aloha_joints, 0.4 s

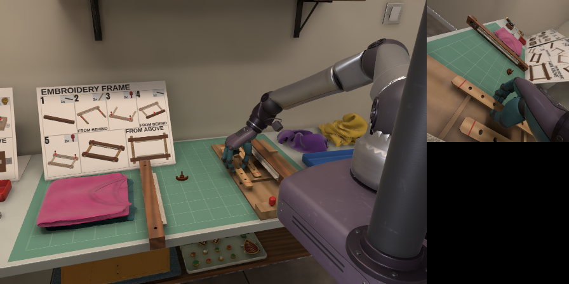R joints 40 86 56 69 -29 50 -87, 605 6 31, 0 0 -100, 10 99 0, 19, tips 15 29 124, 23 63 125, 6 63 125, -10 42 56, -22 42 51. Torso joints 771. Base. Camera -244 441 538, 85 -35 -40, -37 -93 2
[0.706, 1.497, 0.981, 1.210, -0.500, 0.868, -1.522, 0.19, 0.015, 0.029, 0.124, 0.023, 0.063, 0.125, 0.006, 0.063, 0.125, -0.010, 0.042, 0.056, -0.022, 0.042, 0.051, 0.771, 0.000, 0.000, 0.000]

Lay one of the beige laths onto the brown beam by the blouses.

[0.714, 1.453, 0.993, 1.237, -0.487, 0.881, -1.500, 0.04, 0.017, 0.051, 0.116, 0.022, 0.051, 0.121, 0.005, 0.052, 0.120, -0.010, 0.044, 0.055, -0.021, 0.042, 0.051, 0.771, 0.000, 0.000, 0.000]
